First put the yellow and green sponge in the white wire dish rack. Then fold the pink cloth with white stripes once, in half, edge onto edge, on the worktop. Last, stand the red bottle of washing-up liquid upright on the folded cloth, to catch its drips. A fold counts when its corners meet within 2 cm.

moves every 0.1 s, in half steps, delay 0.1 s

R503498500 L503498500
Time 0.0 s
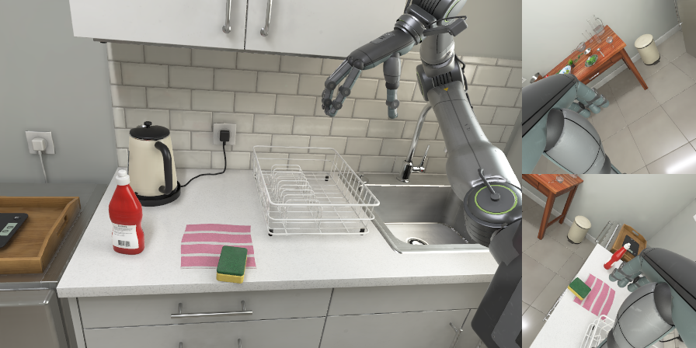C526 R554548431500600500401500486114t518487647i525624648m505625649r485625645l467623622e622537495 L557568221500600500599500514114t518513647i525376648m505376649r485375645l467377622e665512197

E490489
E467464
E438432
E416407
E411402
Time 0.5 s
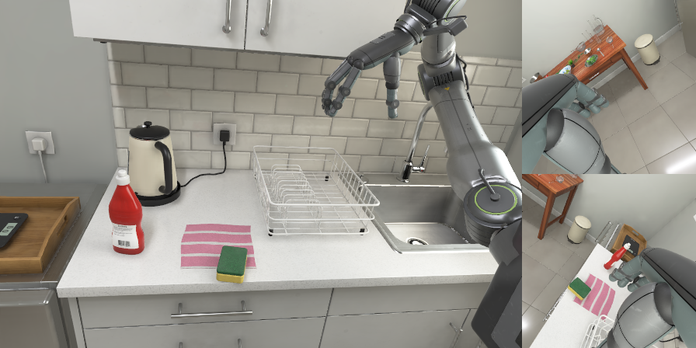C526 R554548431500600500401500486114t518487647i525624648m505625649r485625645l467623622e623537495 L557568221500600500599500514114t518513647i525376648m505376649r485375645l467377622e665512197

E427420
hold
hold
hold
hold
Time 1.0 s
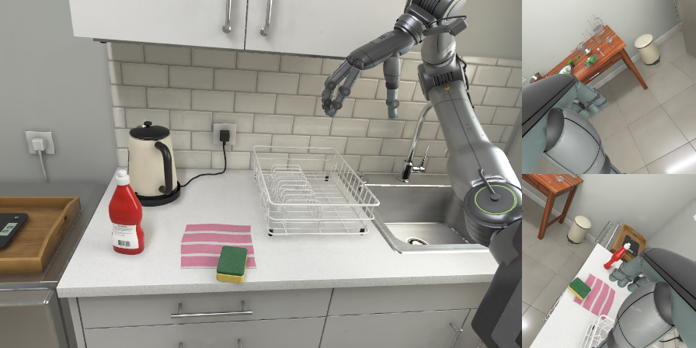C526 R554548431500600500401500486114t518487647i525624648m505625649r485625645l467623622e623537495 L557568221500600500599500514114t518513647i525376648m505376649r485375645l467377622e665512197

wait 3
E505504
E526524
E558553
E591583
E611602
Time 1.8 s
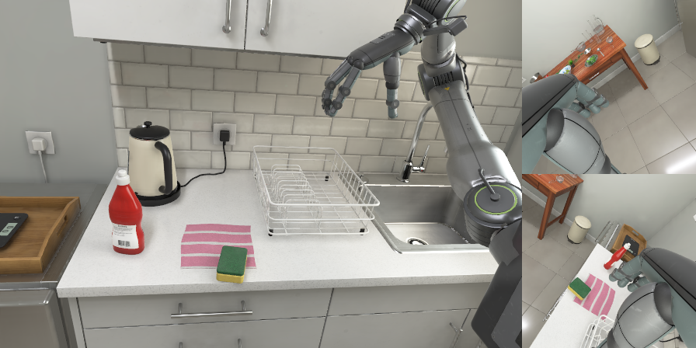C526 R554548431500600500401500486114t518487647i525624648m505625649r485625645l467623622e623537495 L557568221500600500599500514114t518513647i525376648m505376649r485375645l467377622e665512197

E613603
E594586
E560555
hold
hold
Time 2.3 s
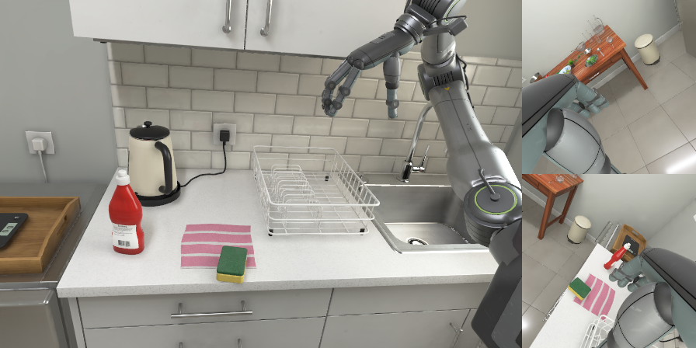C526 R554548431500600500401500486114t518487647i525624648m505625649r485625645l467623622e623537495 L557568221500600500599500514114t518513647i525376648m505376649r485375645l467377622e665512197

hold
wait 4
Rr500498500
Ri501500500m501500500r500477500l501491504
Ri503500500m502500500r501439483l504458506
Rm502500500r503428448l508429483
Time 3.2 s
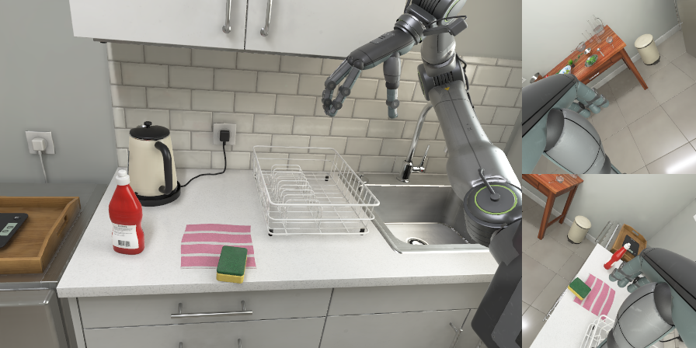C526 R554548431500600500401500486114t518487647i525624648m505625649r485618645l467621624e623537495 L557568221500600500599500514114t518513647i525376648m505376649r485375645l467377622e665512197

Rm502500500r503454438l507438453
Rr501486456l504470446
Rr501500484l501496467
Rr500500495l501500491
R503500500l501500498 L503500500
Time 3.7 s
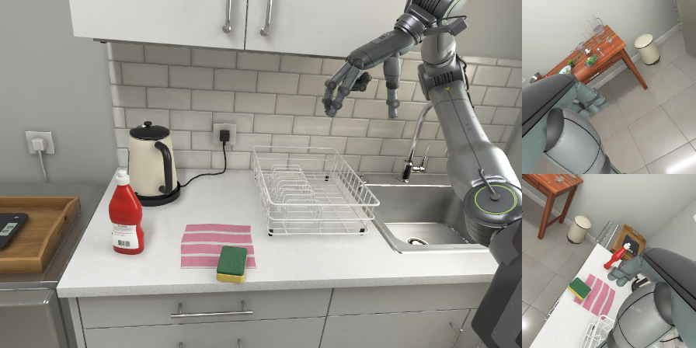C526 R554548431500600500401500486114t518487647i528624648m508625649r488548581l474546575e623537495 L557568221500600500599500514114t518513647i525376648m505376649r485375645l467377622e665512197

R503510500l500500498e494514502 L503510500e499510498
R503526500l500500498e496530501 L503526500e499528498
R503546500l500501498e484554505 L502546499e498546497
R503560500e458580511 L502558499e498558494
R503566500e436596515 L502564499e498562494
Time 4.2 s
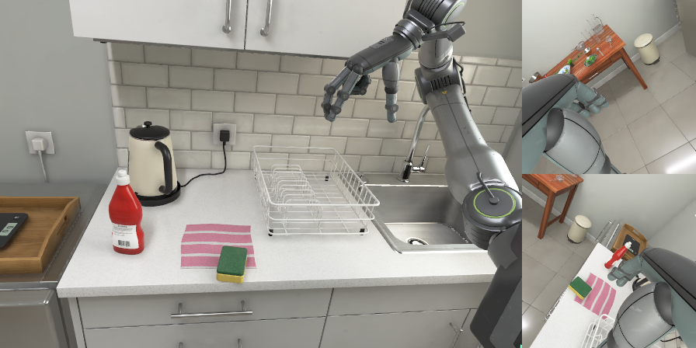C526 R554551431500600500401500486114t518487647i528624648m508625649r488548579l475546572e622541496 L557572222500600500599500514114t518513647i525376648m505376649r485375645l467377622e665515197

R503562500e466578508 L503562500e498560497
R503550500e536534491 L503550500e502552506
Re560504483 Le503534508
hold
R504500499
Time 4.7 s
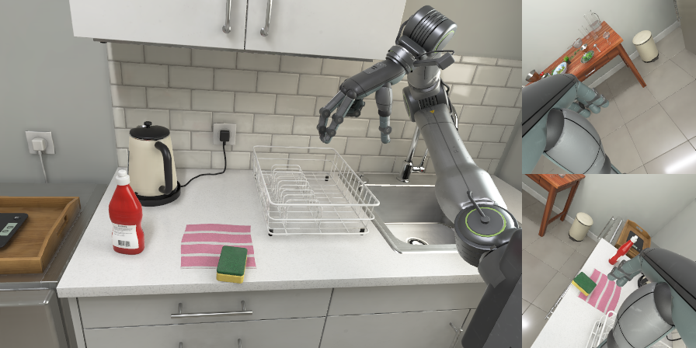C526 R554562431501600500401501486114t518487647i528624648m508625649r488548579l474547571e620553496 L557583222500600500599500514114t518513647i525376648m505376649r485375645l467377622e665526196

hold
hold
hold
hold
hold
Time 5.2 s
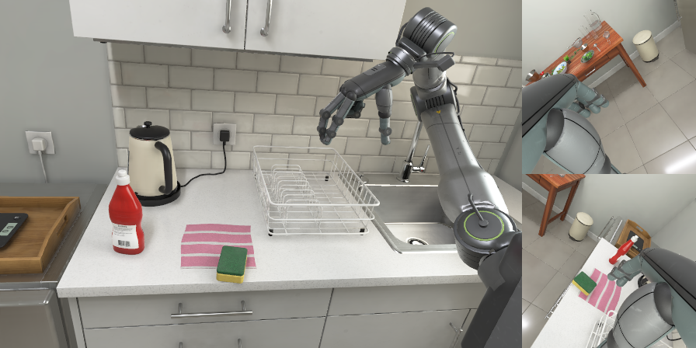C526 R554563431500600500401500486114t518487647i528624648m508625649r488548579l474547571e622552495 L557583221500600500599500514114t518513647i525376648m505376649r485375645l467377622e665527197

R500500500
R491506502501502502500
R476514505502502503500
R462522509504504505500
R446530511503506508500
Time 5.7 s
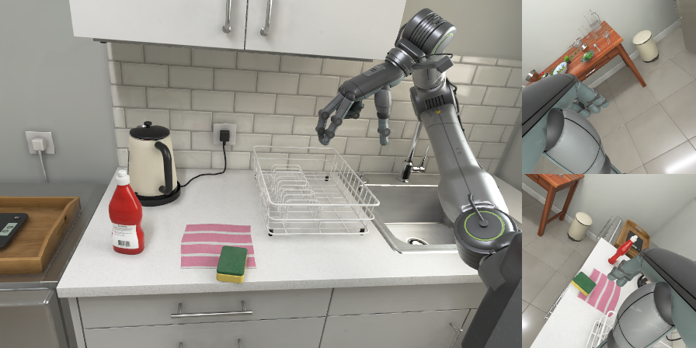C526 R553563431500600500401500487114t518487647i528624648m508625649r488548579l474547571e621553495 L558583221500600500599500514114t518513647i525376648m505376649r485375645l467377622e665527197

R432540513503508508500e447530510
R421550512503508510500e438538511
R411558512504510512500e436544511
R407564510505510516500e428554511
R403568508503510518500
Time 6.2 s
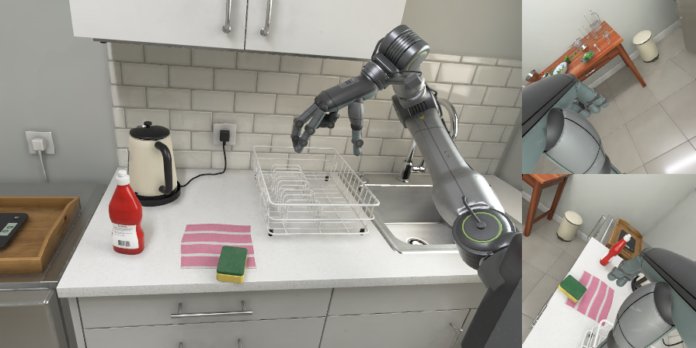C526 R539572433495600503401495491114t518487647i528624648m508625649r488548579l474547571e611559498 L557583221500600500599500514114t518513647i525376648m505376649r485375645l467377622e665527197

R404572505503508520500
R407574503500508520500
R412574499500508520500
R419572496498508521500
R425568494497508522500
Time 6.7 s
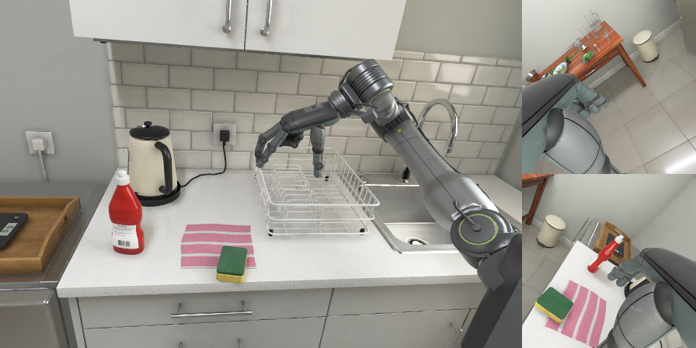C526 R519586435484599504401484497114t518487647i528624648m508625649r488548579l474547571e597572500 L557583221500600500599500514114t518513647i525376648m505376649r485375645l467377622e665527197

R437562492497506522500
R448556491496506521500
R458548491496504518500
R467540492495504514500
R475530494496504511500
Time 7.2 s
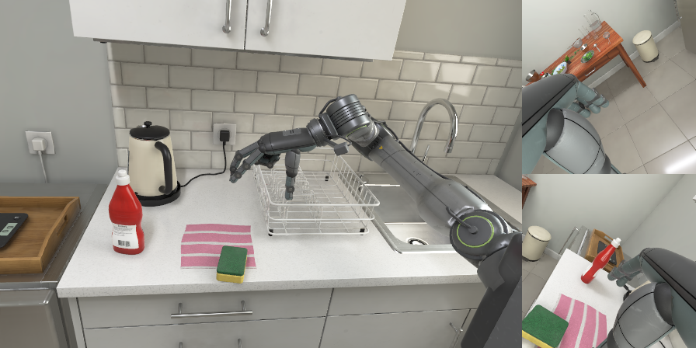C526 R506598433471596503404471502114t518487647i528624648m508625649r488548579l474547571e587587500 L557583222500600500599500514114t518513647i525376648m505376649r485375645l467377622e665527197

R484520495
R492512496499502506500
hold
hold
R503498500
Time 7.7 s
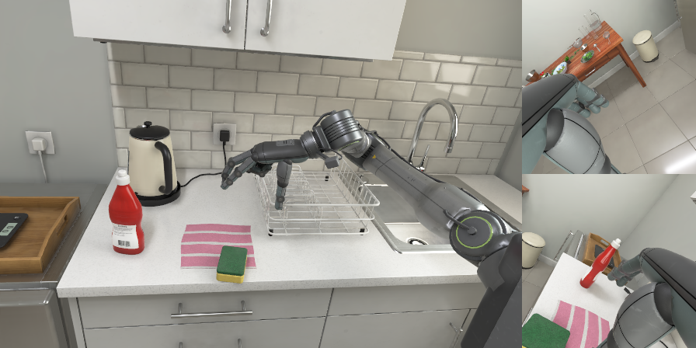C526 R501603432466594501406466504114t518487647i528624648m508625649r488548579l474547571e584595500 L557583222500600500599500514114t518513647i525376648m505376649r485375645l467377622e665527197

hold
hold
hold
hold
R506496501
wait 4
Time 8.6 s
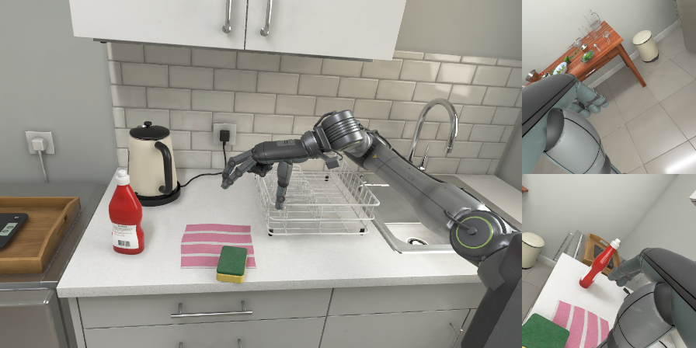C526 R502603432466594502406466504114t518487647i528624648m508625649r488548579l474547571e585594500 L557583222500600500599500514114t518513647i525376648m505376649r485375645l467377622e665527197

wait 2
L504496499
Re501498502 L504492499e498490501
L502486499e498486501
Re504492502 L502482499e497480502
Re504492502 L502480499e497478502
Re504490502 L503478500e498474501
R503500500e504490502 L504474499e498472501
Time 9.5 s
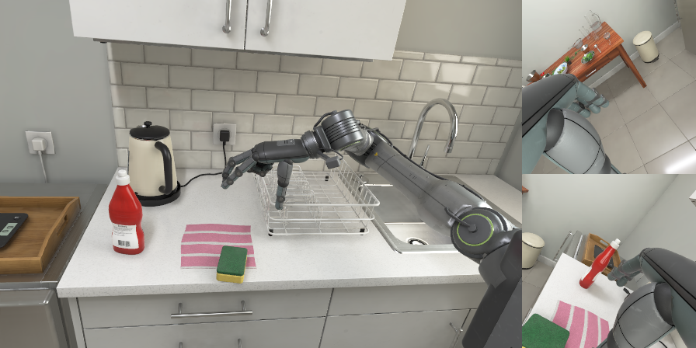C526 R502603432466594502406466504114t518487647i528624648m508625649r488548579l474547571e586592500 L557581221500600500599500514114t518513647i525376648m505376649r485375645l467377622e665525197

Re504488502 L504470499e498468501
Re504488502 L504466499e498464501
Re504488502 L502462499e497460502
Re504488502 L502460499e497456502
Re504490502 L502456499e498454504
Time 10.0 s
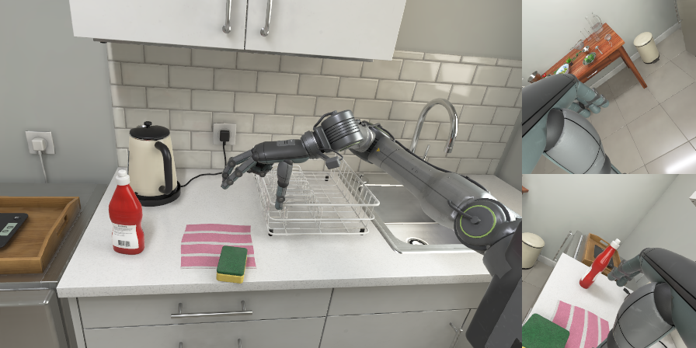C526 R502603432466594502406466504114t518487647i528624648m508625649r488548579l474547571e587589501 L557575221500600500599500514114t518513647i525376648m505376649r485375645l467377622e665519197

Re503492500 L503454500e498452504
Re501494502 L504450499e500450503
Re500496500 L504448499e498446501
Re502500499 L504446499e498444501
Re502502499 L502444499e497442502
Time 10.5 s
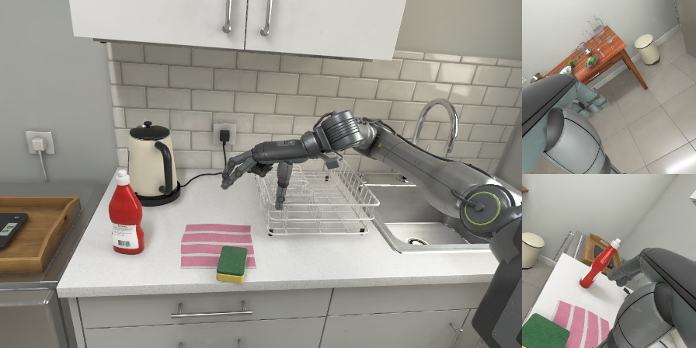C526 R502603432466594502406466504114t518487647i528624648m508625649r488548579l474547571e588586501 L557566222500600500599500514114t518513647i525376648m505376649r485375645l467377622e665510197

Re500506497 L502442499e498440504
Re502508496 L502440499e499438506
Re502512493 L504438499e499438506
Re504514492 L504438499e499438506
Re506516491 L504436499e499436506
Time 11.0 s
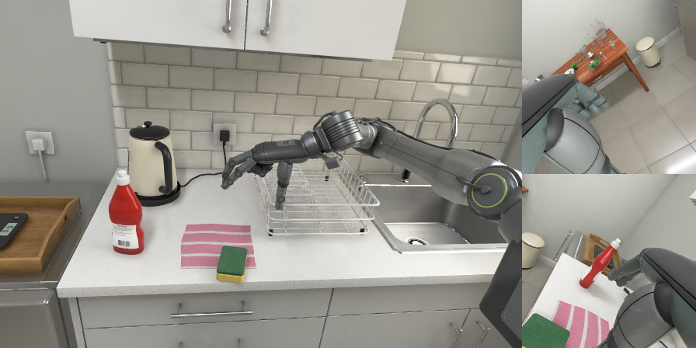C526 R502603432466594501406466504114t518487647i528624648m508625649r488548579l474547571e589586501 L557554221500600500599500514114t518513647i525376648m505376649r485375645l467377622e665499197

Re506518488 L504436499e499436506
Re508518487 L503434500e500434507
Re509518486 L503436500e499436506
Re512518483 L502438499e499436506
Re513520480 L503440498e498438504
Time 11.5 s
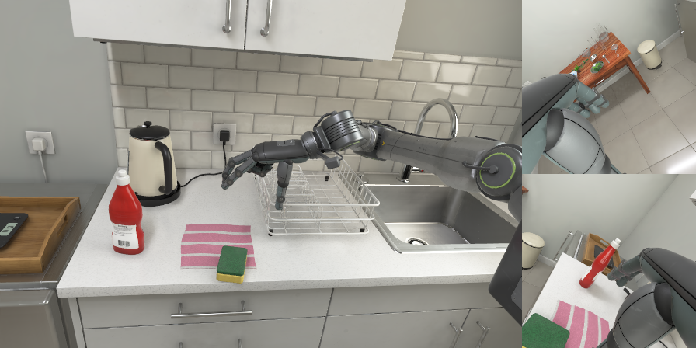C526 R502603432466594502406466504114t518487647i528624648m508625649r488548579l474547571e590588499 L557542222500600500599500514114t518513647i525376648m505376649r485375645l467377622e665487198

Re514520479 L503444498e498440501
Re516518478 L504444499e498442501
Re518516477 L504444499e498442501
Re519516476 L504442499e498442501
Re521514474 L504442499e498440504
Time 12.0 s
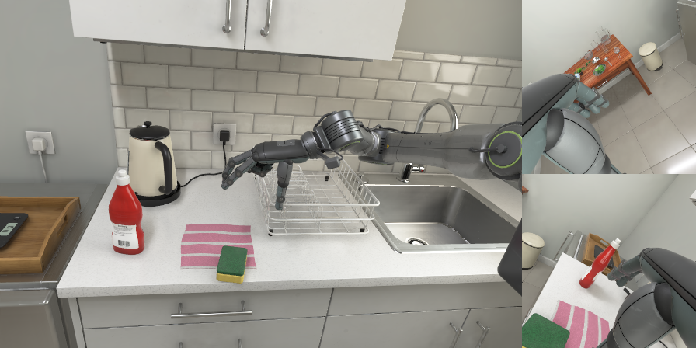C526 R502603432466594501406466504114t518487647i528624648m508625649r488548579l474547571e594591496 L557531221500600500599500514114t518513647i525376648m505376649r485375645l467377622e665475198

Re522514473 L503442500e498440504
Re524512472 L503442500e498440504
Re526510471 L502444499e497440502
Re527508470 L503444498e497442500
Re529506468 L503446498e497442500
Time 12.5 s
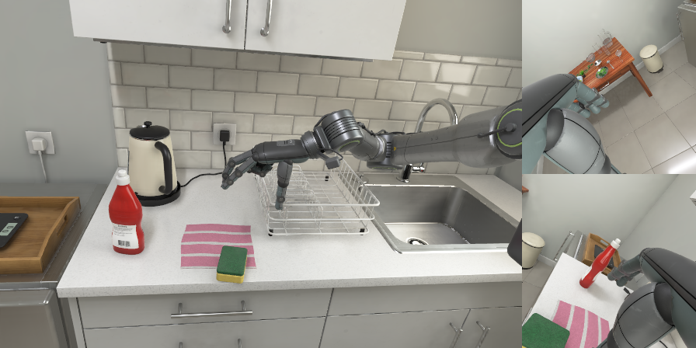C526 R502603432466594501406466504114t518487647i528624648m508625649r488548579l474547571e598593491 L557519222500600500599500514114t518513647i525376648m505376649r485375645l467377622e665464198

Re528504467 L504448499e498444497
Re529502466 L504450499e496446495
Re528500467 L503454500e496448495
Re524498469 L503456500e496452498
Re522498473 L503460500e498456501
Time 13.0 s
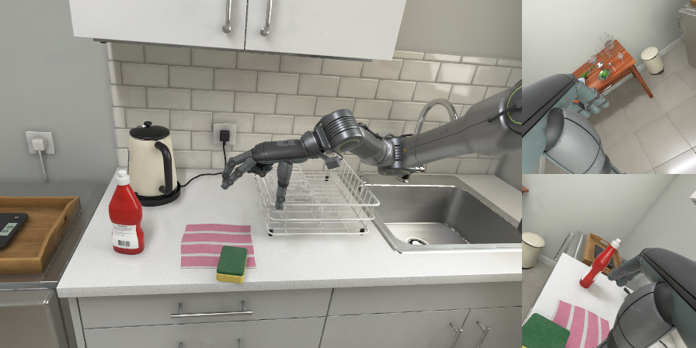C526 R502603432466594502406466504114t518487647i528624648m508625649r488548579l474547571e604593485 L557509221500600500599500514114t518513647i525376648m505376649r485375645l467377622e665454197

Re518496477 L504462499e498460501
Re517496480 L504466499e498464501
R503496500e514496482 L504468499e498468501
Re512496483 L503472500e498470504
L503476500e498474504
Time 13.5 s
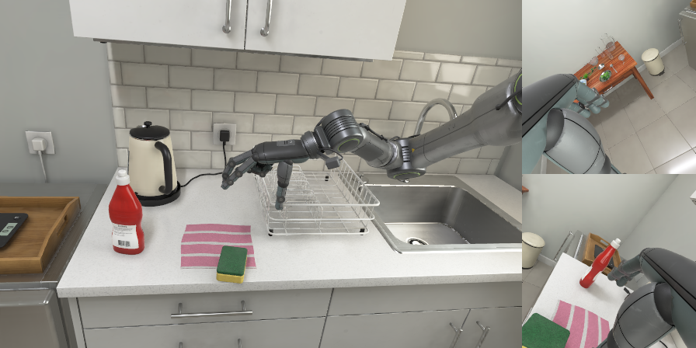C526 R502603432466594502406466504114t518487647i528624648m508625649r488548579l474547571e608592480 L557502221500600500599500514114t518513647i525376648m505376649r485375645l467377622e665446197

L503480500e498478504
L504484499e498482501
L504488499
L504490499
hold
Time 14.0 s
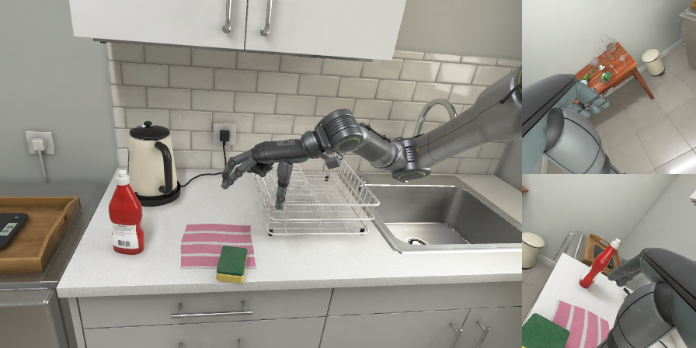C526 R502603432466594502406466504114t518487647i528624648m508625649r488548579l474547571e610592478 L557499221500600500599500514114t518513647i525376648m505376649r485375645l467377622e665443197

L503496500
hold
hold
hold
R501502492t500503501i500494501m500497500
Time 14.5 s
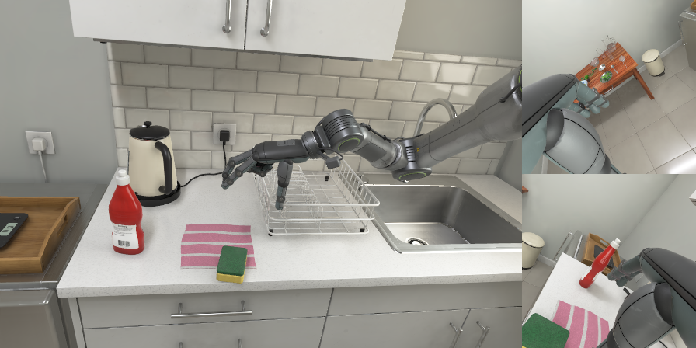C526 R502603432466594502406466504114t518487647i528624648m508625649r488548579l474547571e610592478 L557498222500600500599500514114t518513647i525376648m505376649r485375645l467377622e665442197

R500508483501500502500t500507501i500491501m500493500
R496522465504500502500t500510501i500489500m500490500
R496536451505502504500t500506500i500496500m500489500
R490552437508504504500t500504500i500496500m500495500
R487564430509504506500t500504500m500497500
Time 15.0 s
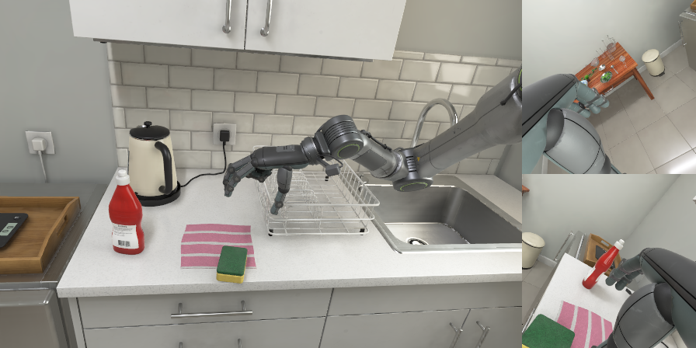C526 R501606428465594503406465504099t518497648i528612649m508614649r488548579l474547571e610599470 L557498222500600500599500514114t518513647i525376648m505376649r485375645l467377622e665442197

R482578439509504496500t500506501i500496500m500498500r500500499
R477590452505502484500t499500500i500501500m500499500r501500500
R474592475502500473500t499500500i500501500r500500501
R472586493500500470500t500507500i500497500m500496500r500500499l500500499
R478570504499500476500t501515501i500492501m500493500r500500496l501500497
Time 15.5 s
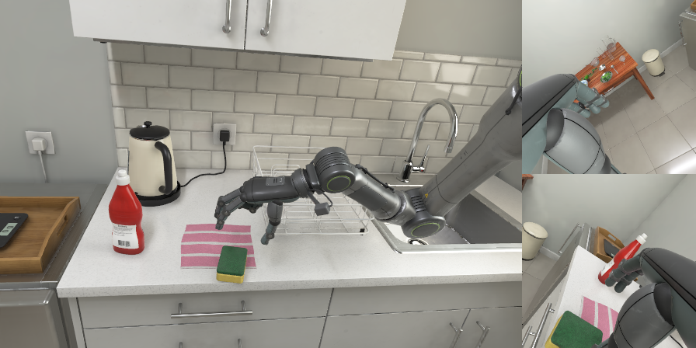C526 R497621418470595508405470504093t518500648i528611649m508611649r489548579l475547571e609615444 L557498221500600500599500514114t518513647i525376648m505376649r485375645l467377622e665442197

R484548509500500483500t500499500i500501500m500501500r500500499l501500500
R492528506499500488500t500493499r500500502
R498512504r500500502l500500502
Rr500500501
hold
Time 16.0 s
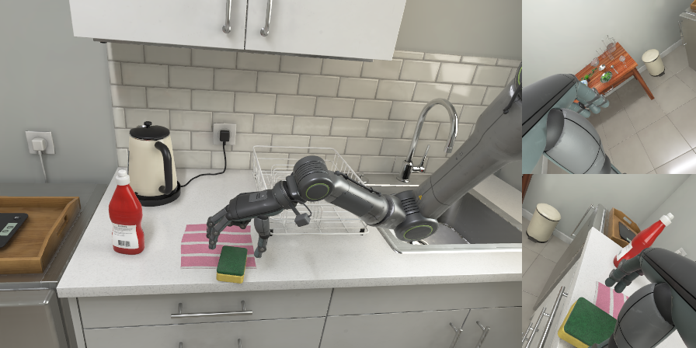C526 R494632418483598508402482504091t518501648i528611650m508611649r488548578l475547571e604615441 L557498221500600500599500514114t518513647i525376648m505376649r485375645l467377622e665442197

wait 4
R501500502
hold
hold
R501498502
hold
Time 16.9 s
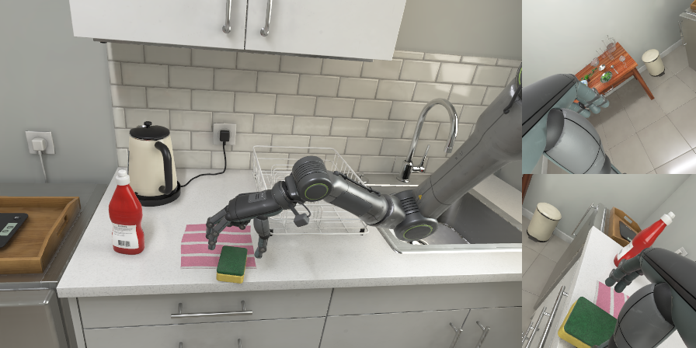C526 R494632419483598508402483504092t518501648i528611649m508611649r488548578l475547571e603615441 L557498221500600500599500514114t518513647i525376648m505376649r485375645l467377622e665442197

hold
R501504504499500498500t500502500i500499500m500498500
R499514506499500496500t500503500i501500500m500499500
R499530508499500488500t500508501i500498500m500497500r500501498l500500498
R498544511497500482500t500502500r499500500l500499500
R498556511495500484500t500502500i500496500m500496500r500500501l500500501
R498560511496500488500t500499500i500501500m500499500
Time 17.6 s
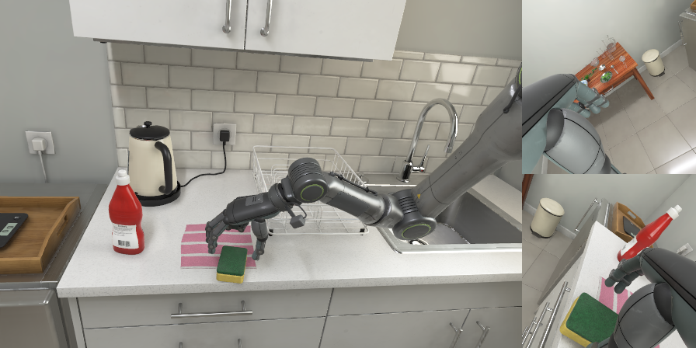C526 R494636419488599507401488504084t518506648i528609649m508608649r488548577l474546570e602615442 L557498221500600500599500514114t518513647i525376648m505376649r485375645l467377622e665442197

R500552507t500505500i500499500m500497500r500500499l501501499
R502538503t500500499m500499500r499500500l501500500
R504522502t500500499i500500499r499500500
Rt500498500i500498500r500500501
hold
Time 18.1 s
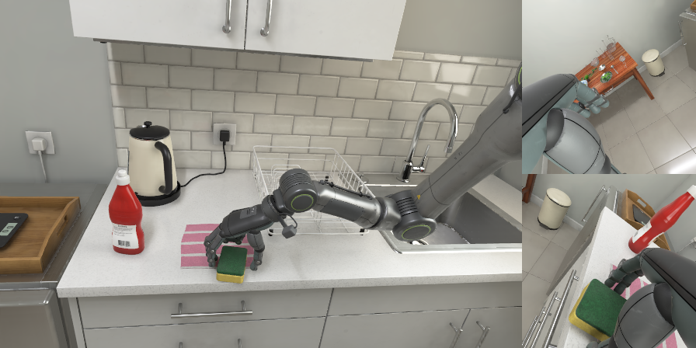C526 R494645421493600505400493505082t518507648i528608649m507605649r488548578l475547571e603615441 L557498221500600500599500514114t518513647i525376648m505376649r485375645l467377622e665442197

Rt500504500i500497500m500498500
Rt500508500i500495500m500495500
Rt500510500i500492500m500492500
Rt500511500i500490500m500490500
Rt500511500i500490500m500489500
